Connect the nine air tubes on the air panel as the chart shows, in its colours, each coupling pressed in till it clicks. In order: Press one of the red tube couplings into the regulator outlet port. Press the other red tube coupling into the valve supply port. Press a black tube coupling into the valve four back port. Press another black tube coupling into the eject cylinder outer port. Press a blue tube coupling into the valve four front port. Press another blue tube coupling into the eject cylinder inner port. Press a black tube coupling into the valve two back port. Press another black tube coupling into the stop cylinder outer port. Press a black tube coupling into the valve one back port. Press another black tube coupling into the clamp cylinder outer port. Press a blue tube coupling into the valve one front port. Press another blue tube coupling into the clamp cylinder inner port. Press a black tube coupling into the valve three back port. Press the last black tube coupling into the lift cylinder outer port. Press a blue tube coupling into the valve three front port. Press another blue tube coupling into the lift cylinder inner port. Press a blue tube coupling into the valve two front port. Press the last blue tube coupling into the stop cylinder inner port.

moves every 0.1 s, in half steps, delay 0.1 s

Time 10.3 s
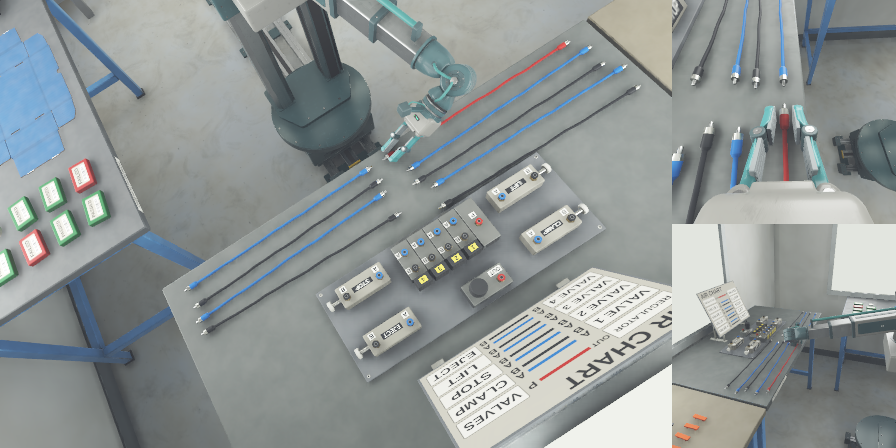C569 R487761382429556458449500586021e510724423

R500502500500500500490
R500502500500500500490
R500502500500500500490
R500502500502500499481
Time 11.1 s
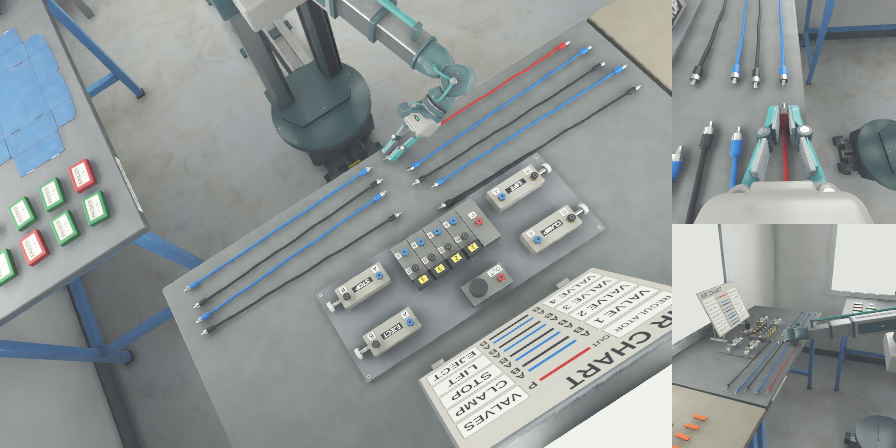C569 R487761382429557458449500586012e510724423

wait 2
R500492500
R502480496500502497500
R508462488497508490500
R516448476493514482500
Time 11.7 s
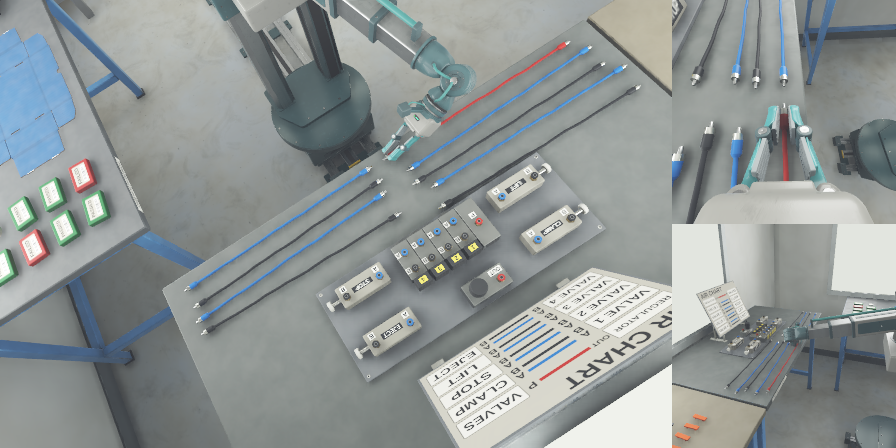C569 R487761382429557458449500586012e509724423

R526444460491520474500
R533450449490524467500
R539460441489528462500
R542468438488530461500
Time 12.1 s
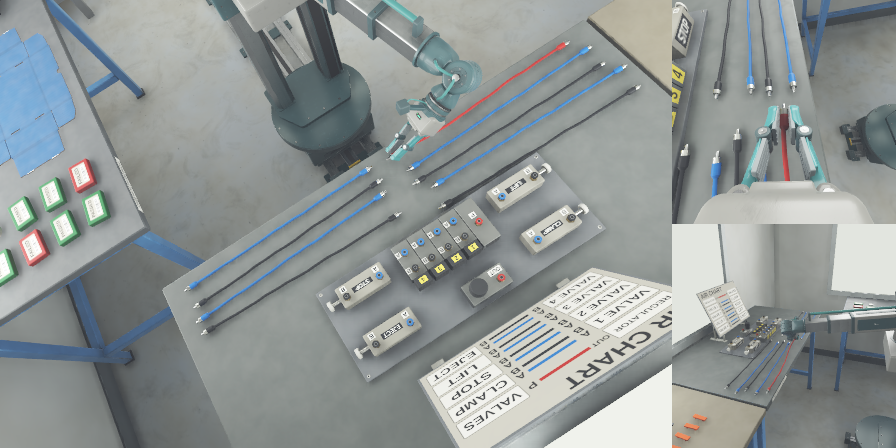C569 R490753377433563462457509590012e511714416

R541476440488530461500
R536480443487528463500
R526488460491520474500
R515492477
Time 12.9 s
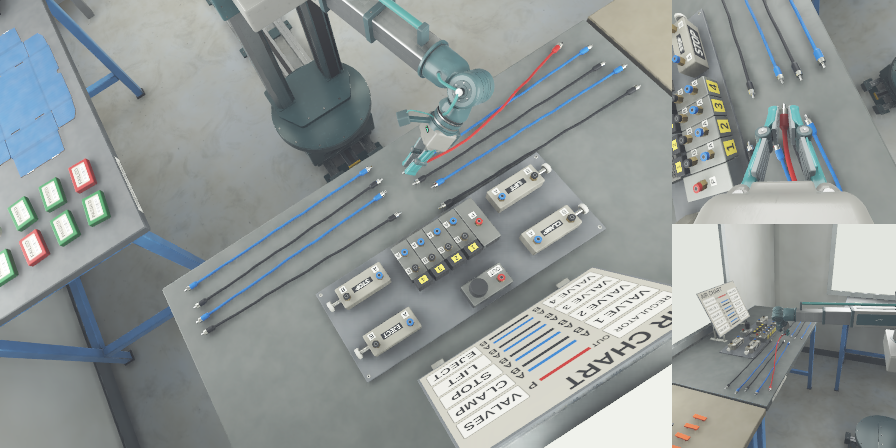C569 R498747365445577469482525595012e513703402

hold
hold
hold
R511496483495508488500
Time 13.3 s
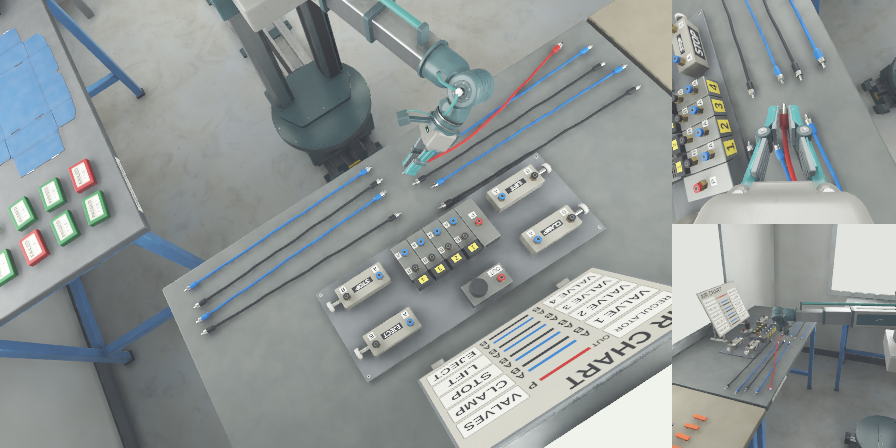C569 R498747365445577469482525595012e513703402

R523490465492516478500
R534486448490524467500
R541484440489528462500
R542484435489530459500
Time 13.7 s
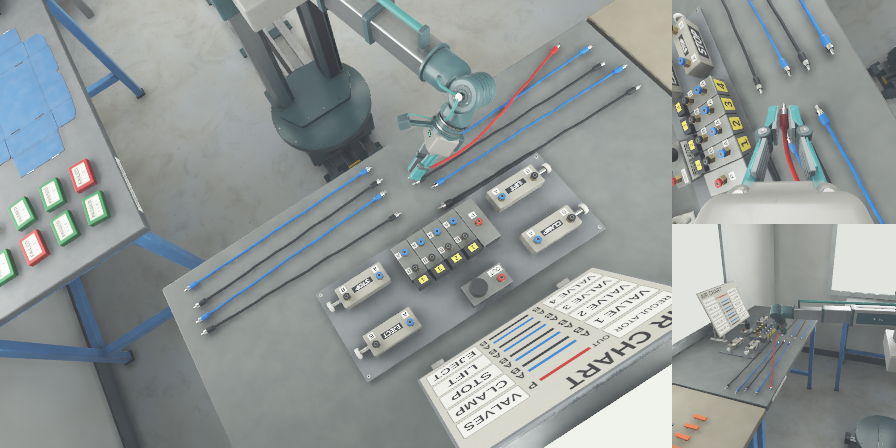C569 R502746360451582470492530595012e513700398

R544484434488530458500
R545484433486532459500
R545482433486532459500
R545484433486532459500
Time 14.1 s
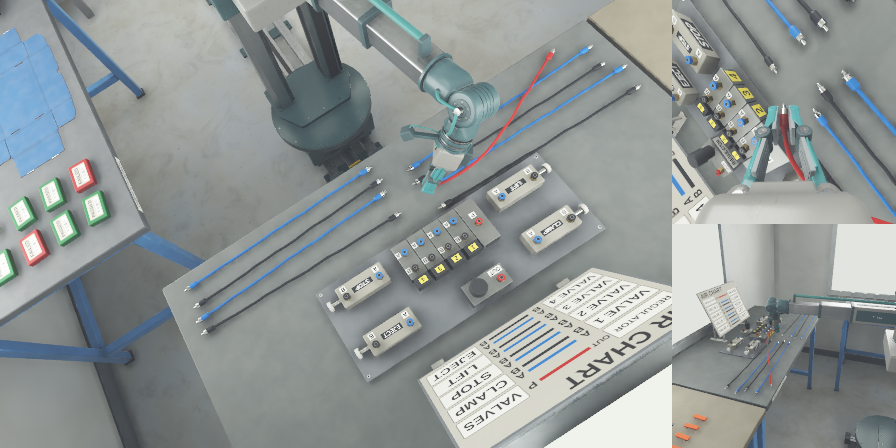C569 R508744350465589471515535592012e513694387

R545484433488530458500
R544484431488530458500
R544484431488530458500
R544484431488532458500
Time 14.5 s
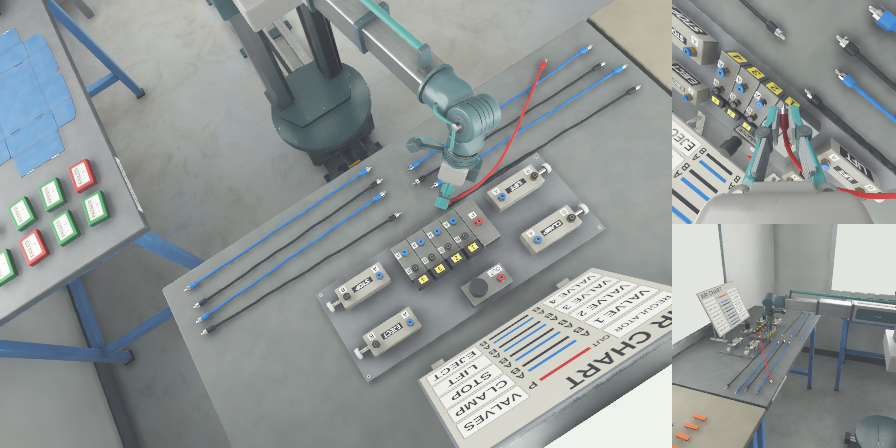C569 R515741340480593470538535586012e512690378

R545486433486532459500
R543486433486532459500
R544488434488532458500
R544488434488532458500
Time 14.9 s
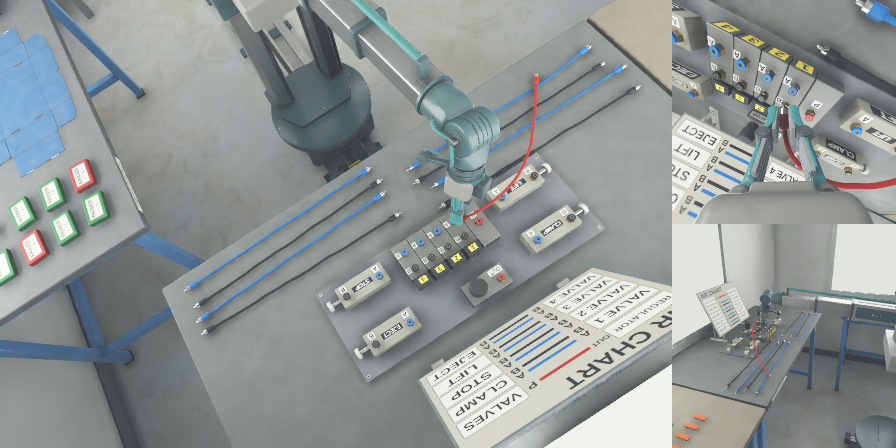C569 R522739329495594466559530575012e511687370

R544488434488532458500
R542488435488532458500
R541490434488530458500
R544496431488530458500
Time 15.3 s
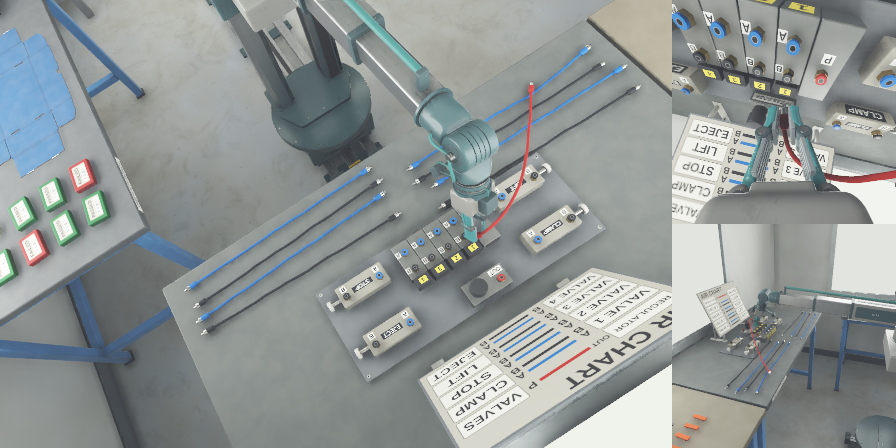C569 R529737319510591460576519562012e510687364

R546502427488530461500
R545514426489528465500
R541524428491522471500
R532528442495514478500
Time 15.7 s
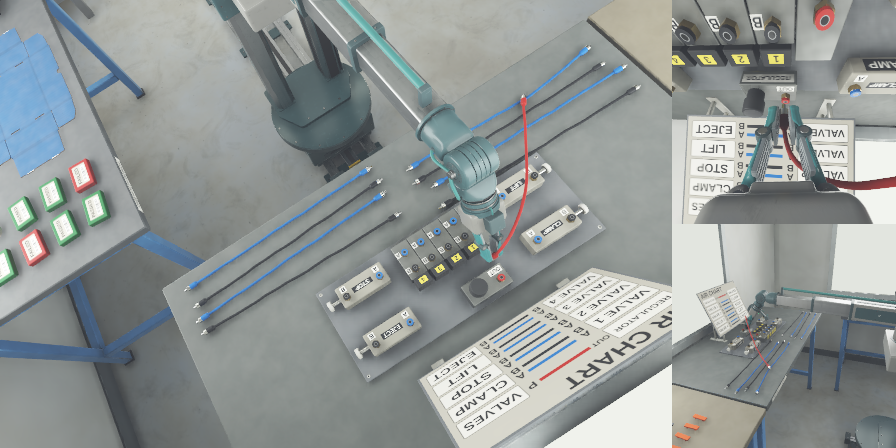C569 R536738308521585452588505548012e511690357

R522526458498508488500
R512518477
R507510489499502498500
hold
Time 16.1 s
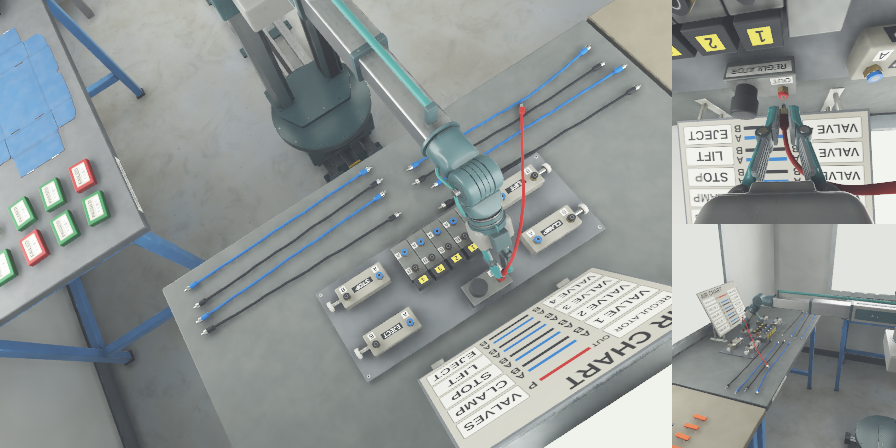C569 R540742302524583450590500544012e513695352

hold
hold
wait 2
R499506498
R499512498
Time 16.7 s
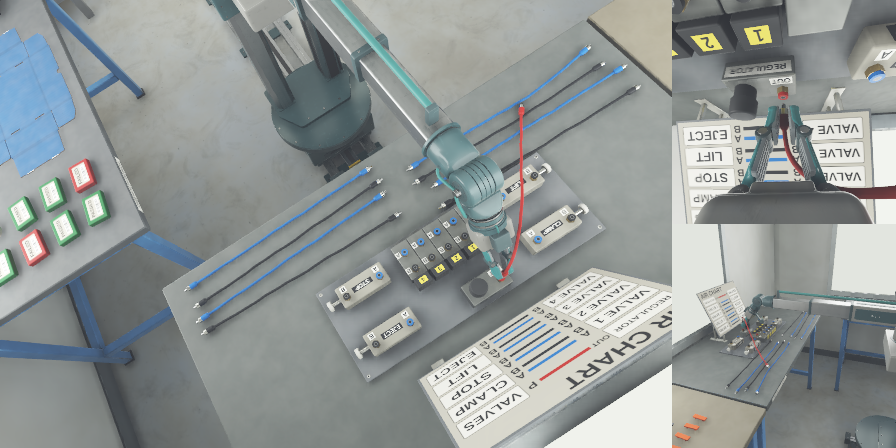C569 R540742301524583449590500543012e513695352

R499518498
R500520500
R500522500
R502524499
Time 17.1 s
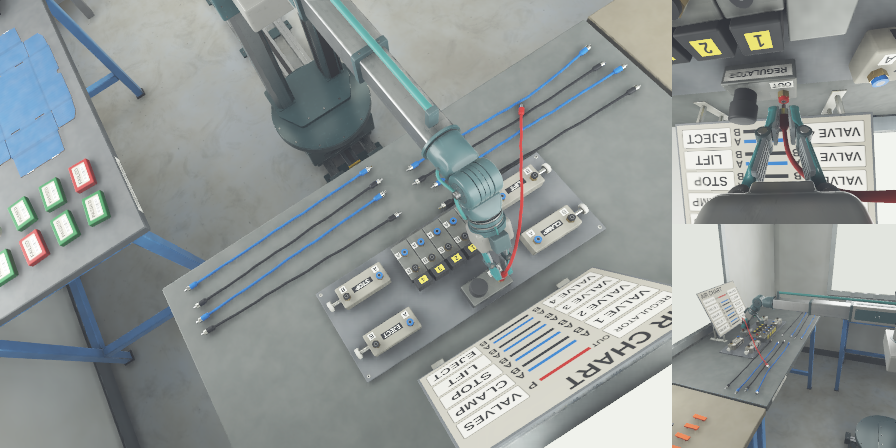C569 R540744301524583449590500543012e513697351

R500528497
R502530496
R502530496
R502524496
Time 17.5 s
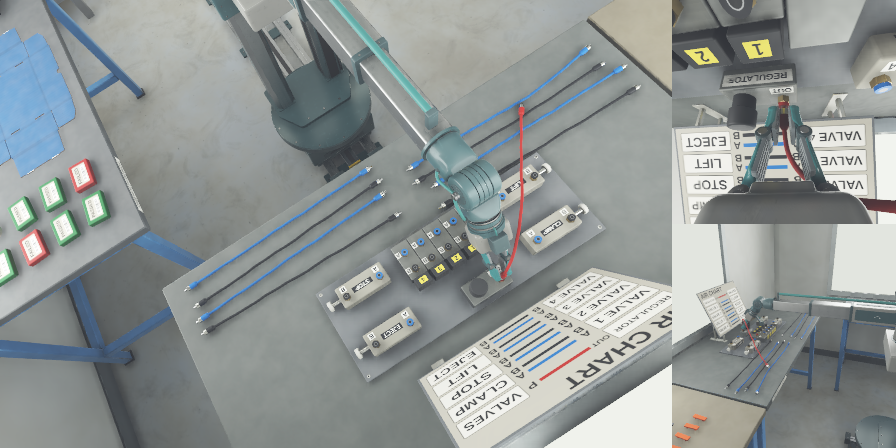C569 R540746301525582449590500543012e513700352

R502510499
R500502500
R500498500
R500496500
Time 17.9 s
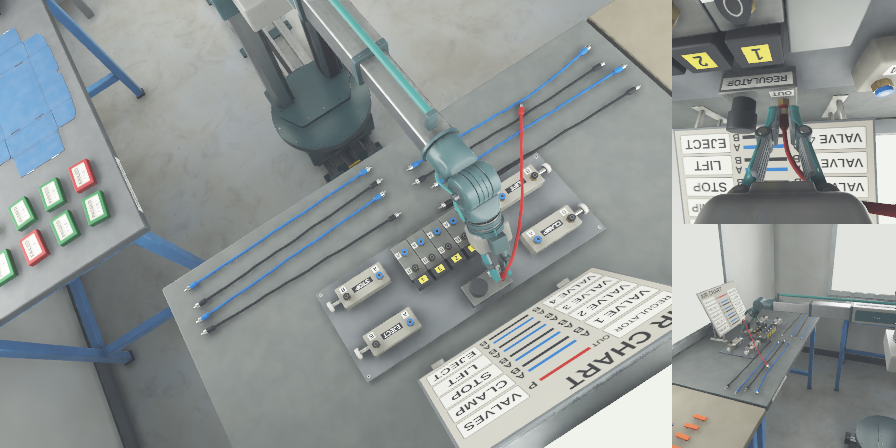C569 R540747301525582449590500543012e513700352

hold
hold
R498496501
hold
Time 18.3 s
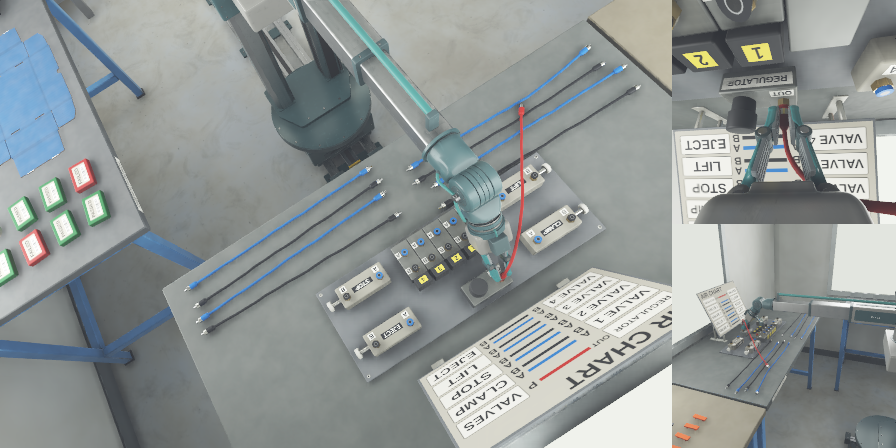C569 R540747301524583450590500543012e513700351

R498496501500500500514
R498496501500500500509
hold
hold
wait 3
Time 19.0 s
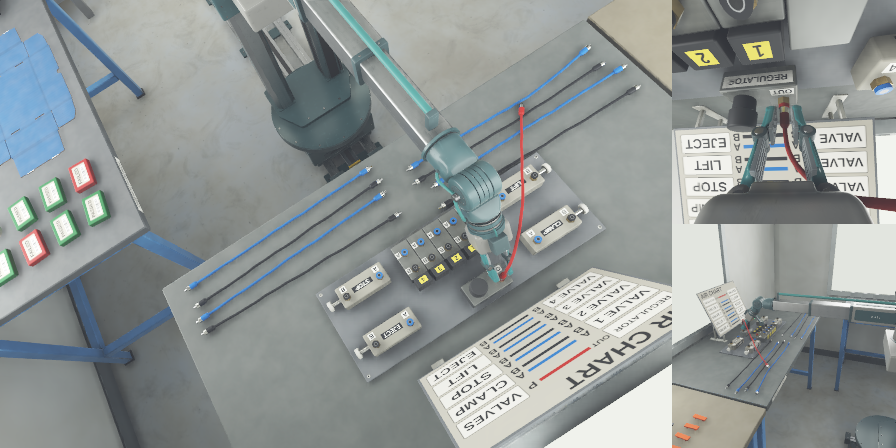C569 R540746301524583449590500543021e513699351

hold
R498498504
R496494511
R492486528503502500500
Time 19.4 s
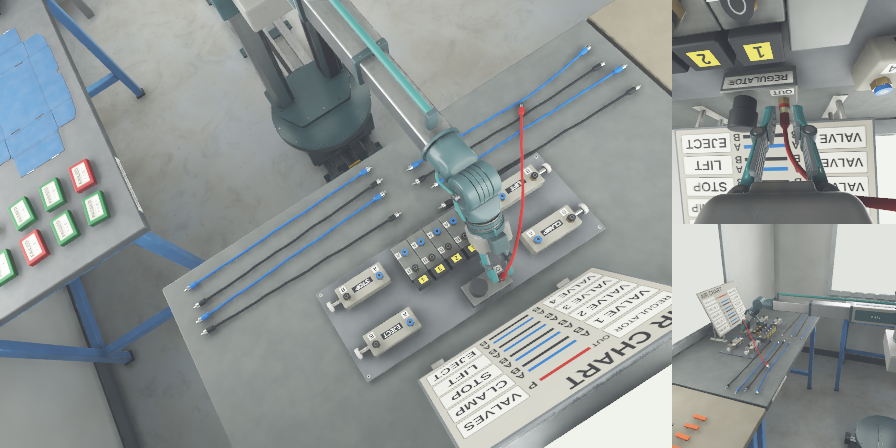C569 R540746301524583450590500543021e513699351

R484476550507502499500
R481474576517506501500
R480478603527510504500
R486486617535514504500
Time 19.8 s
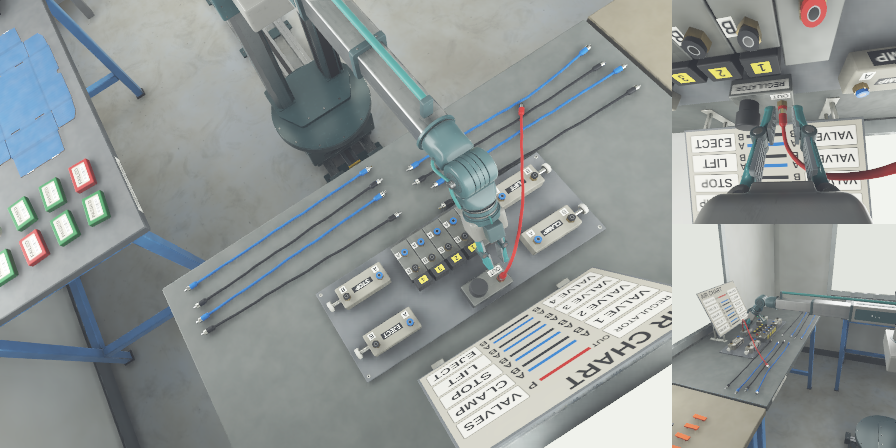C569 R537743309523585453591498542021e511696356

R491496620542518506500
R498506615546518505500
R505510611549520506500
R512510610549520506500
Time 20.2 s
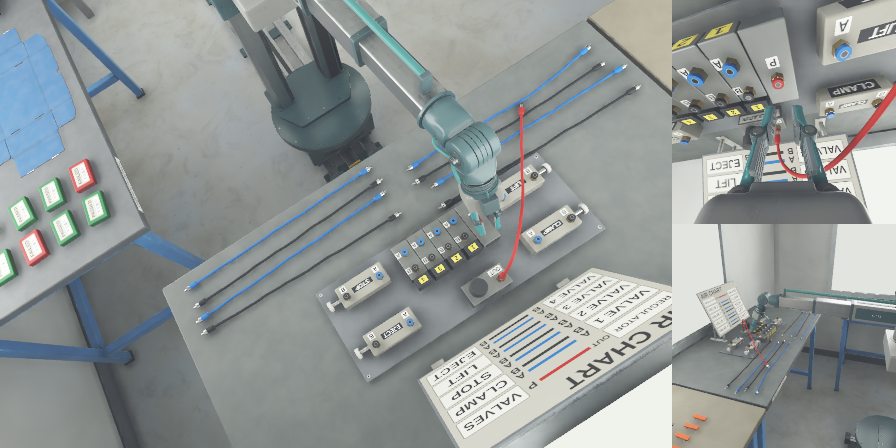C569 R536743327517594470594493533021e512691365

R519506609549520506500
R528504610549520508500
R533502611549518508500
R540500610549518508500
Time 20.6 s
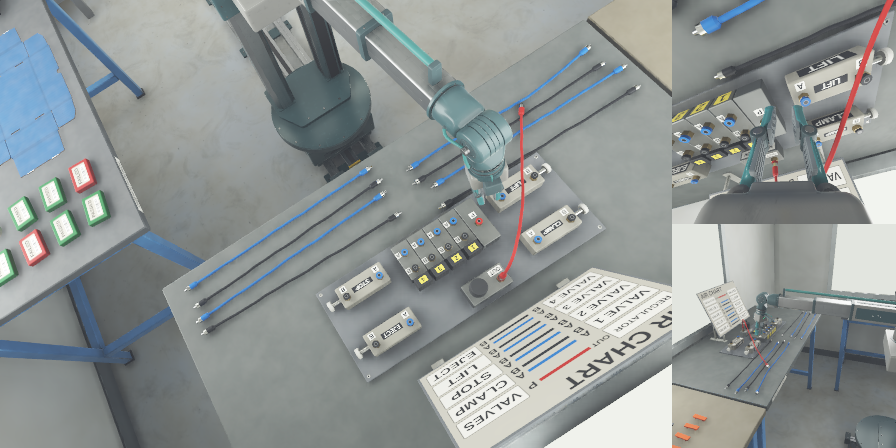C569 R539744344512599493597489520021e516689368

R546500610549518508500
R552500608550520507500
R554500604549520508500
R560502601548520507500
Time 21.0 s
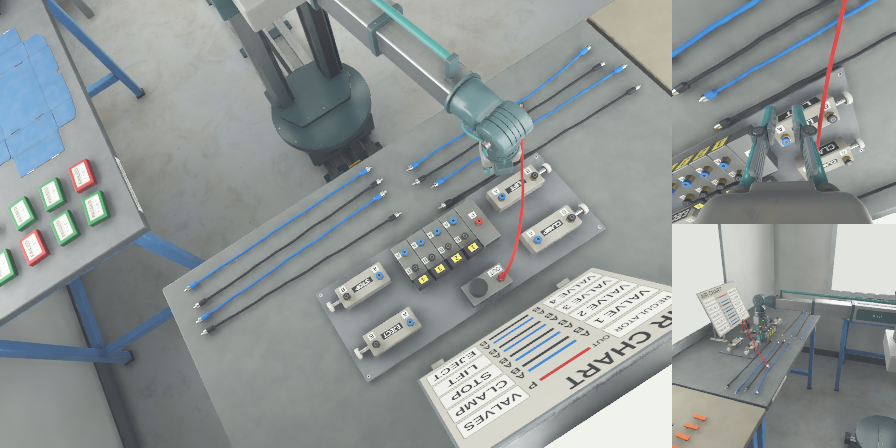C569 R545744361509598518599490507021e524689371

R563504599548520507500
R566510594548520507500
R568516589549520508500
R567524582545518507500
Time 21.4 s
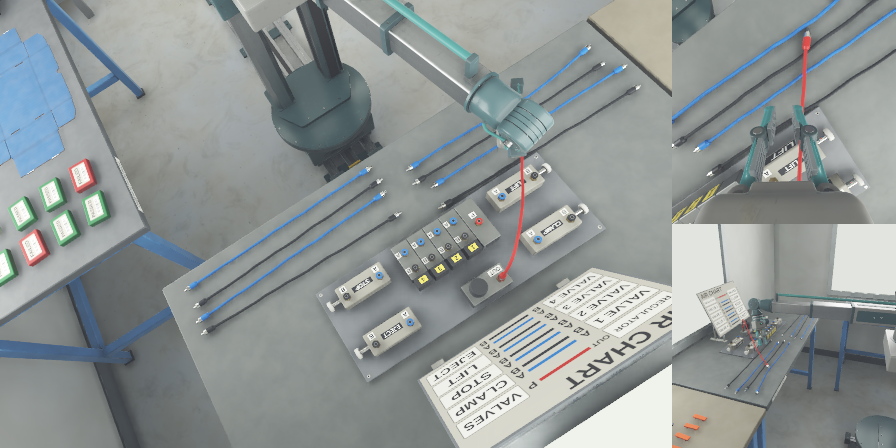C569 R555745376508591540600494494021e533693372

R559534573539516506500
R545536559529512504500
R529536544
R515528524511504501500
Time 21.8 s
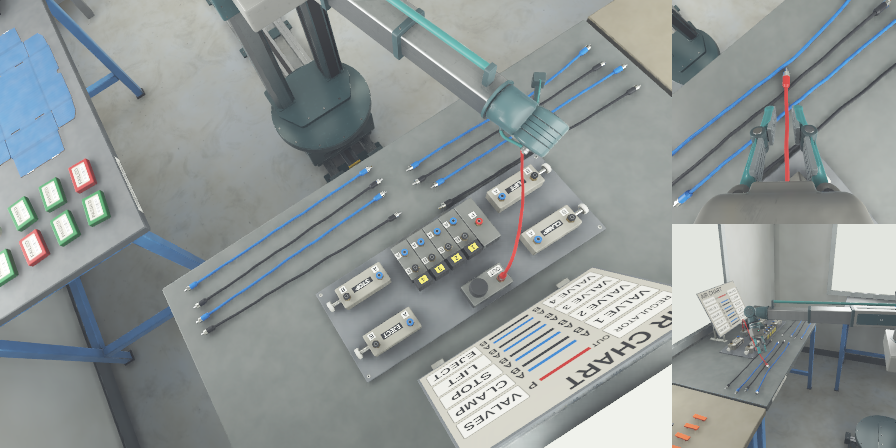C569 R563749388509582557599499486021e541701373

hold
hold
R501502502500500500500
hold
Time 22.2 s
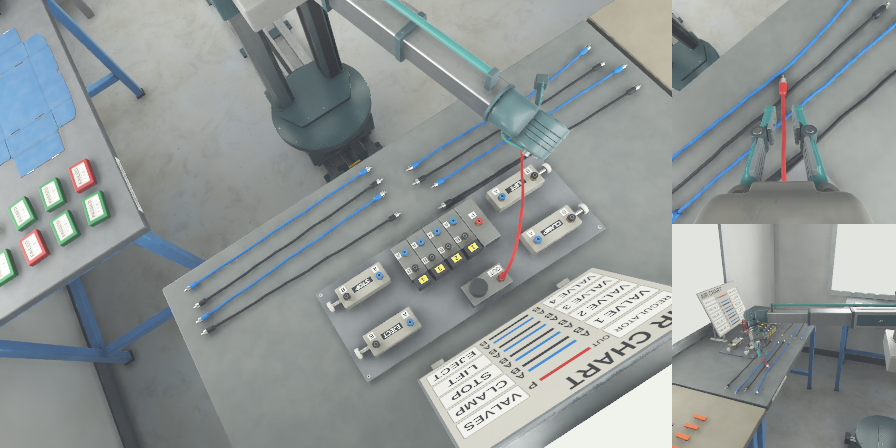C569 R565752390509580560599500485021e542706374

hold
hold
R500502506497500500500
R502506514494502500500
R505510530488502502500
